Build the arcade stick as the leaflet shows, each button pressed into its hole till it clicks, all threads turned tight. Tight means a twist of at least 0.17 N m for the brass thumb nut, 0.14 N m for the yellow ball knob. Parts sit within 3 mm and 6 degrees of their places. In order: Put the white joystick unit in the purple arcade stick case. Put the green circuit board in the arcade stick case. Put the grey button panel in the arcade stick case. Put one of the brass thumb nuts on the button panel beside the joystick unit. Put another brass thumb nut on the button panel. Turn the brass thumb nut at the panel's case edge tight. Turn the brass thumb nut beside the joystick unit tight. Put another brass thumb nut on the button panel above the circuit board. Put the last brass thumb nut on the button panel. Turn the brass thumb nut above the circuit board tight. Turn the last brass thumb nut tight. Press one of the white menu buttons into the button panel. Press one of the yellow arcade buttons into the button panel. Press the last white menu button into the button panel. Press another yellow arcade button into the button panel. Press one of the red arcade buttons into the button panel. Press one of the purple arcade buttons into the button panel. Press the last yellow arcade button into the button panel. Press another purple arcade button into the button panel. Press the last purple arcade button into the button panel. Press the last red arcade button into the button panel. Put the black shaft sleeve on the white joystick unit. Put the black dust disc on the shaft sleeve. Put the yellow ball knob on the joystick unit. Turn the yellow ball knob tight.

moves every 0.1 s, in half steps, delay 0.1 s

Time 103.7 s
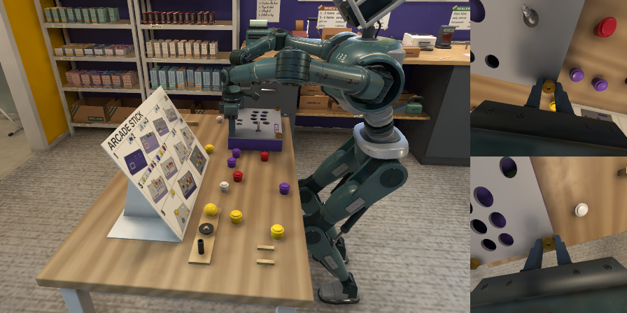C529 R501625593500600500406500533024e549562650 L495625525499600499475499403024e536550464

R500502500500590500500e500490497 L500500500500606500500
R500502500500590500500 L500500500500604500500e500506497
R500502500500590500500 L500500500500604500500
R500502500500590500500 L500500500500606500500
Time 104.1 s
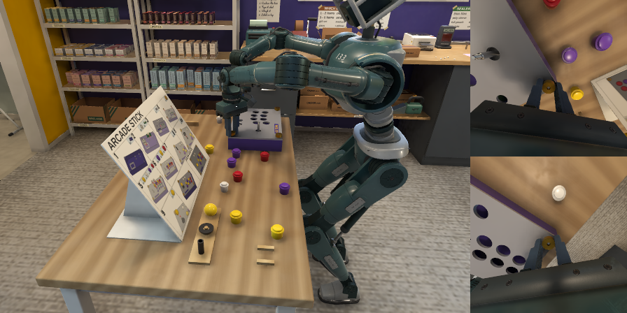C529 R501625593500600500447500585024e549561650 L495625525500600499414499449024e536552463

R500502500500590500500 L500500500500606500500
R500502500500590500500 L500500500500606500500
R500502500500590500500 L500500500500606500500e500508497
R500502500500590500500 L500500500500606500500
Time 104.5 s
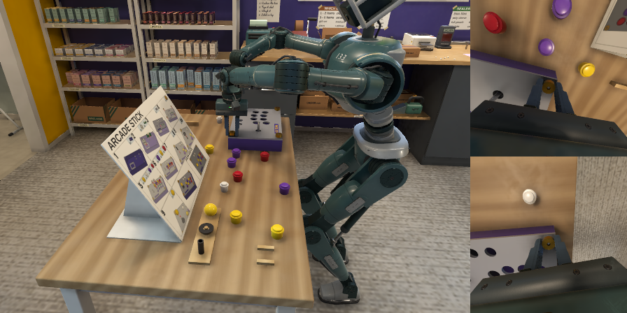C529 R501625593500600500503500600024e549560650 L495625525500600499401500515024e535555463

R500502500500590500500 L500502500500606500500
R500502500500590500500e500490497 L500502500500606500500e501502498
R500502500500590500500 L501502498500604500500
R500502500500590500500 L501502498500606500500
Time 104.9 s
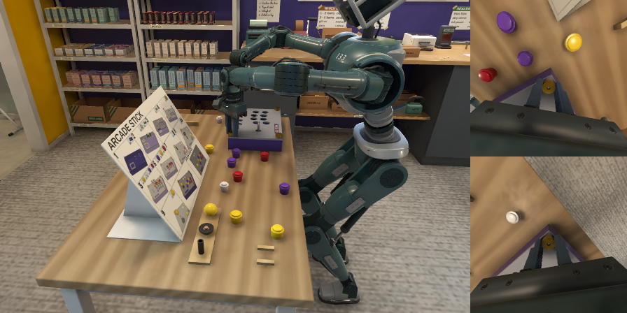C529 R501625593500600500570500571024e549558649 L495625525499600499449500586024e535556462

R500502500500590500500 L501502498500606500500
R500502500500590500500 L501502498500606500500
R500502500500590500500 L501502498500606500500
R500502500500590500500 L501502498500604500500e499502502
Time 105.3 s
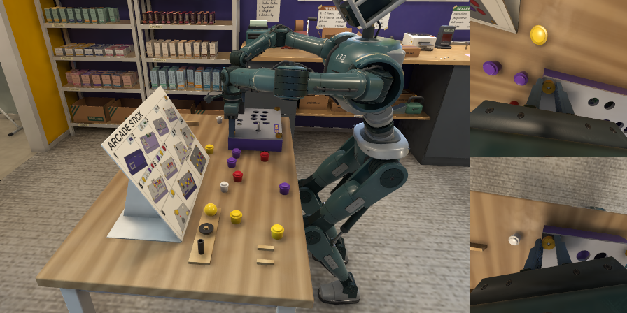C529 R501625593500600500599500512024e549557649 L495625525499600500525501597024e535559461

R500502500500588500500 L501502498500602500500
R500502500500560500500 L501502498498570499500
R500502500500524500500 L501502498498530499500
hold
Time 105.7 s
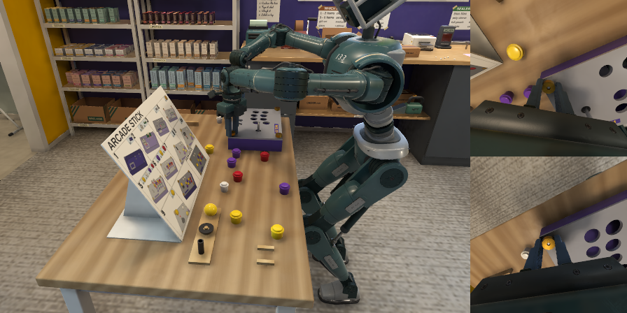C529 R501625593500600500595500469024e549557649 L495625525499600500569501572024e535559461

R500502500500500500500e500492497
Re500492497
hold
R500502500500498500510 L501502498500498500510
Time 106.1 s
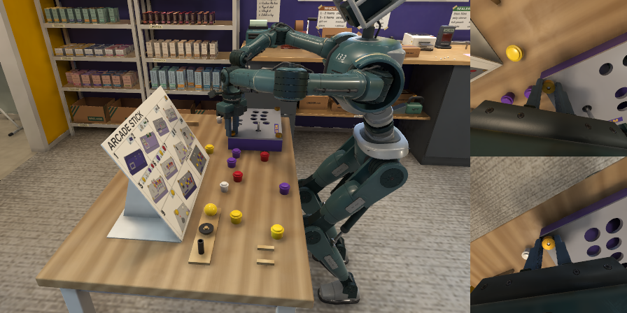C529 R501625593500600500595500468024e549555648 L495625525499600500570501572024e535559461

R500502500500498500508 L501502498500498500508
hold
hold
R500500500500498500500 L500498500500496500500
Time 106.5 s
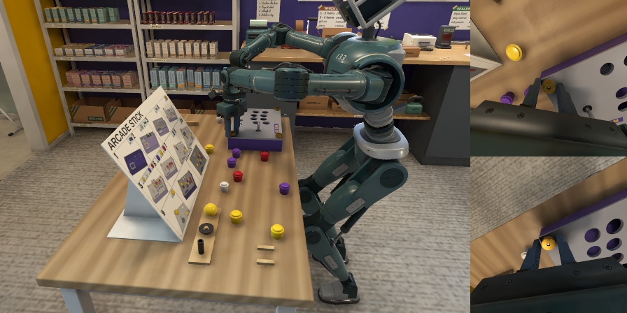C529 R501626593500600500595500469032e549556648 L496625525499600500569501572032e535559461

R500500500500468500500 L500498500500462500500
R500500500500430500500 L499500502500418500500
R500500500500410500500 L499500502500394500500
R500500500500404500500 L500500500500388500500e500490503
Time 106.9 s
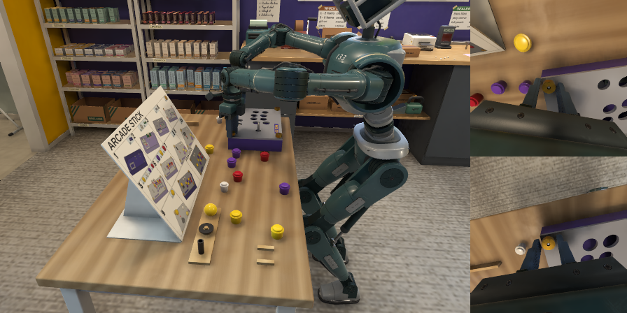C529 R501626593500600500599500511032e549557649 L495625525499600499526501597032e535559461

R500498500500404500500 L500500500500388500500
R500500500500404500500 L500500500500388500500
R500500500500404500500 L500500500500388500500
R500500500500404500500 L500500500500388500500e502488501
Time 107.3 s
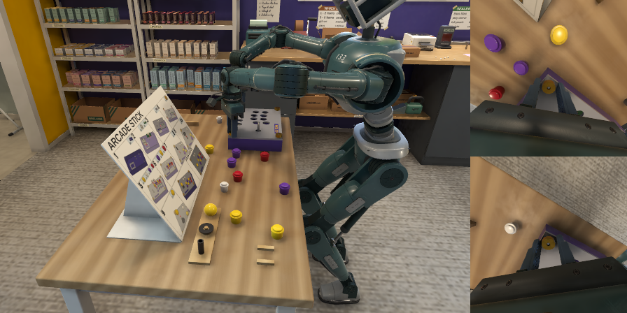C529 R501626593500600500568500574032e549559649 L495625525499600499446500584032e535557462

R500500500500404500500 L500500500500388500500
R500500500500404500500 L500500500500388500500
R499500502500404500500 L500502500500388500500e503490500
R500500500500404500500 L500500500502386501500
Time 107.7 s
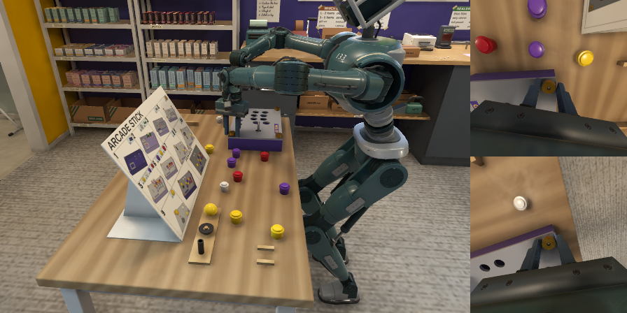C529 R501626593500600500503500600032e549561650 L495625525500600499401500516032e535555463

R500500500500404500500 L500498500502386501500
R500500500500404500500e502500501 L501500498500388500500e502486504
R500500500500404500500 L500500500500388500500
R500500500500404500500 L499500502500388500500
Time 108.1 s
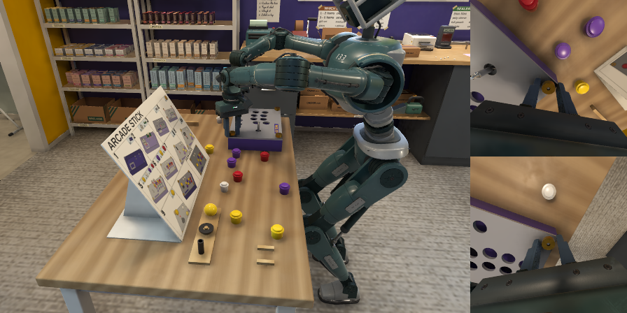C529 R501626593500600500436500577032e549561650 L495625525499600499422499437032e536552463

R500500500498404499500 L500500500500388500500
R500500500498404499500 L500500500500388500500e501486506
R500500500500404500500 L500500500500388500500
R500500500499404502500 L500500500500388500500
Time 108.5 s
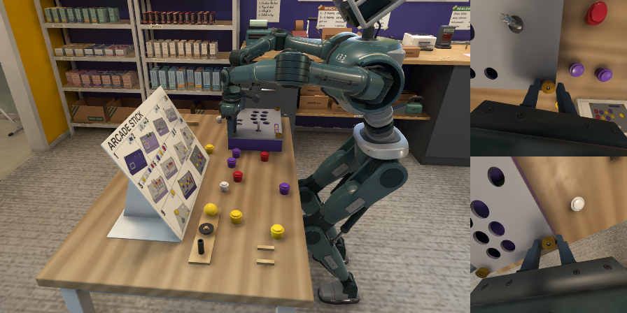C529 R501626593500600500401500517032e549563650 L495625525499600499494499400032e536550464

R498502499499404502500 L500500500500386500500e502484507
R500500500500404500500 L500500500500386500500
R500500500500404500500 L500500500500388500500
R500500500500404500500e498498499 L500500500500388500500e503480510
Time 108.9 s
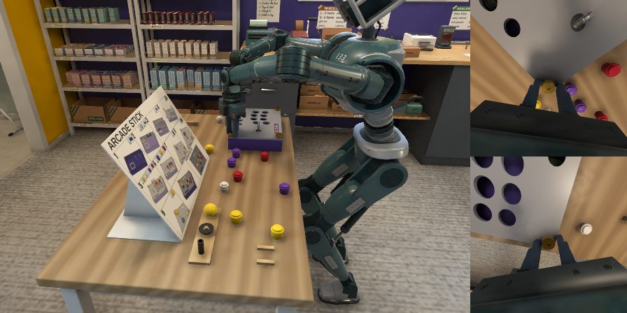C529 R501626593500600500415500448032e549564650 L495625525499600499571500429032e536547466

R500500500500404500500 L500500500500388500500
R500500500500406500500 L500500500500390500500
R500502500500430500500 L500500500500420500500
R500500500500464500500 L499500502500460500500
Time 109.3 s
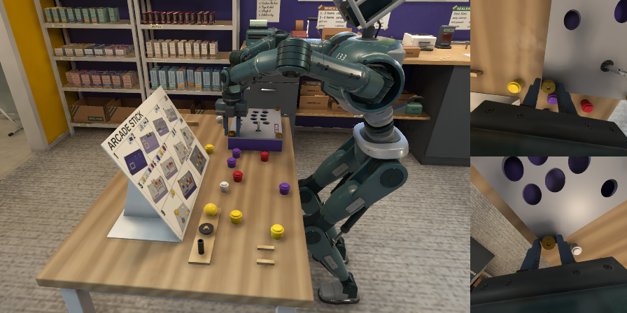C529 R501626593500600500463500407032e549564650 L495625525499600499600501496032e537543468

R500500500500486500500 L500500500500486500500
hold
R500500500
R500500500500502500468 L500500500500500500468
hold
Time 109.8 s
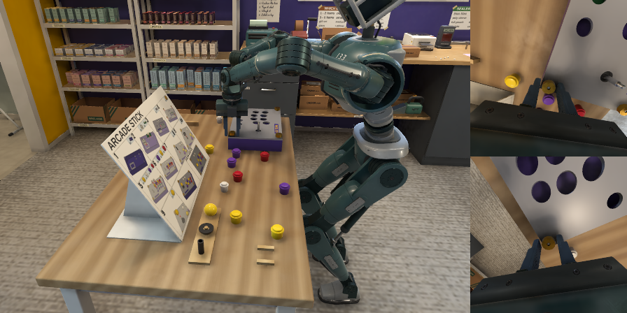C529 R501626593500600500469500405032e549564650 L495625525499600499600501502032e537543468

hold
hold
hold
hold
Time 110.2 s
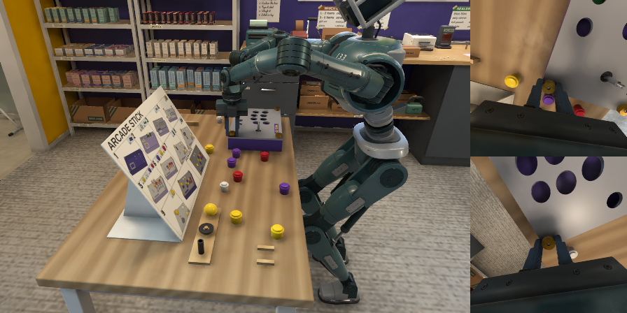C529 R501626593500600500468500405024e549564650 L495625525499600499600501502024e537543468

R500500500500502500500 L500500500500504500500
R500500500500532500500 L500500500500536500500
R500500500500570500500 L500500500500578500500
R500500500500590500500 L500500500500602500500e499514492
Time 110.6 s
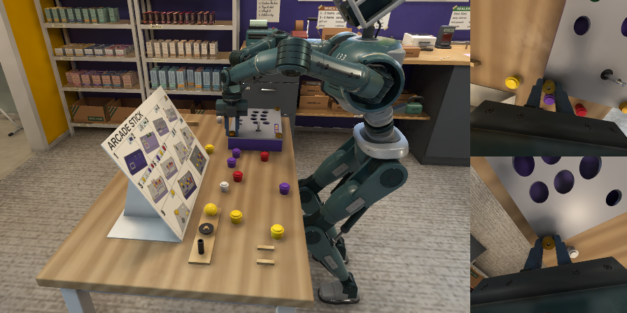C529 R501626593500600500453500412024e549564650 L495625525499600499599501484024e537545467

R500500500500596500500e498490496 L500500500500608500500
R500500500500596500500 L500500500500608500500
R500500500500596500500 L500500500500608500500
R500500500501596498500 L500500500500608500500
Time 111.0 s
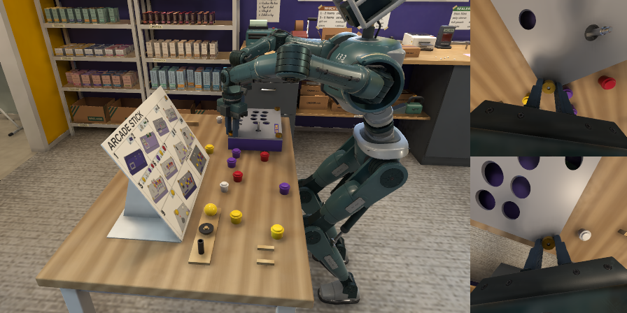C529 R501626593500600500407500463024e549563650 L495625525499600499557500418024e536548465

R500500500501596498500 L500500500500608500500e498510496
R500500500500596500500 L500500500500608500500
R500500500500596500500 L500500500500608500500
R500500500500598500500 L500500500500606500500
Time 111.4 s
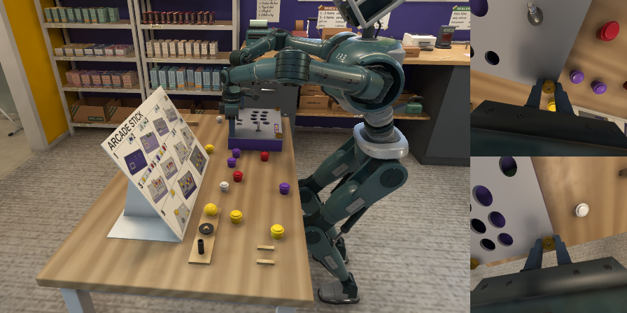C529 R501626593500600500403500525024e549563650 L495625525499600500491500400024e536550464

R500500500500598500500e500490497 L500500500500606500500
R500500500500596500500 L500500500500608500500e500508497
R500500500500596500500 L500500500500610500500
R500500500500596500500 L500500500500608500500
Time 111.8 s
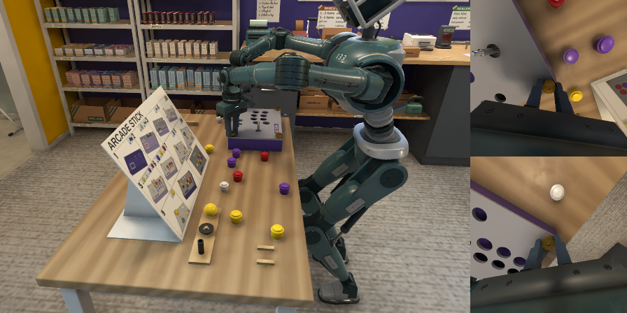C529 R501626593500600500444500583024e549561650 L495625525499600500422499437024e536553463

R500500500500596500500 L500500500500608500500
R500500500500596500500 L500500500500608500500e500506497
R500500500500596500500 L500500500500608500500
R500500500500596500500 L500500500500608500500
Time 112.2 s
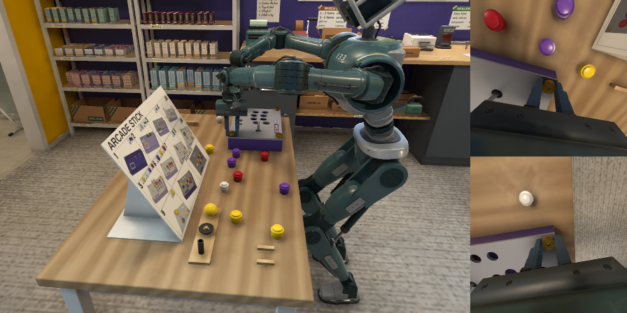C529 R501626593500600500520500598024e549560650 L495625525500600499403500523024e535555463

R500500500500596500500 L500500500500606500500
R500500500500584500500 L500500500500590500500
R500500500500568500500e500490497 L500500500500570500500e501500498
R500500500500558500500 L500500500500558500500
